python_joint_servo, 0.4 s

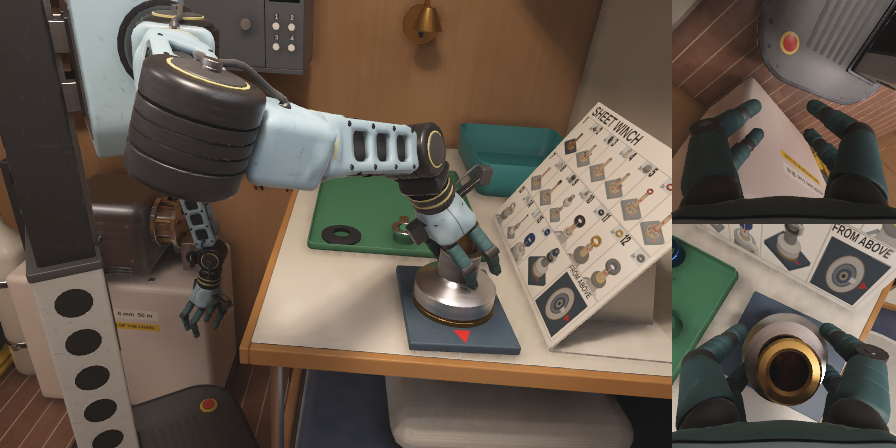R joints 86 107 -105 128 -120 46 -55, 418 -430 971, 55 -4 -83, -6 -100 1, 75, tips 19 -46 131, 19 45 131, -19 36 135, -19 -34 135. L joints 16 4 -111 16 -96 25 -127, 158 202 464, -20 2 -98, -90 -40 17, 46, tips 19 31 131, 19 -31 131, -19 -31 131, -19 31 131. Torso joints 754. Base. Camera -74 -879 1358, 45 76 -47, 87 -48 5
right.servo_j([1.506, 1.866, -1.828, 2.229, -2.094, 0.802, -0.956])
right.gripper.move(0.075)
right.move_thumb(0.019, -0.046, 0.131)
right.move_index(0.019, 0.045, 0.131)
right.move_middle(-0.019, 0.036, 0.135)
right.move_ring(-0.019, -0.034, 0.135)
left.servo_j([0.284, 0.072, -1.937, 0.282, -1.684, 0.435, -2.214])
left.gripper.move(0.046)
left.move_thumb(0.019, 0.031, 0.131)
left.move_index(0.019, -0.031, 0.131)
left.move_middle(-0.019, -0.031, 0.131)
left.move_ring(-0.019, 0.031, 0.131)
torso.move(0.754)
base.move(0.000, 0.000, 0.000)

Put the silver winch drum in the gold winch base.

right.servo_j([1.487, 1.844, -1.861, 2.204, -2.129, 0.764, -0.928])
right.move_thumb(0.019, -0.045, 0.131)
right.move_middle(-0.019, 0.019, 0.133)
right.move_ring(-0.019, -0.019, 0.133)
left.servo_j([0.297, 0.089, -1.958, 0.324, -1.709, 0.439, -2.164])
left.gripper.move(0.047)
left.move_index(0.019, -0.031, 0.132)
left.move_middle(-0.019, -0.031, 0.132)
left.move_ring(-0.019, 0.032, 0.132)
torso.move(0.753)
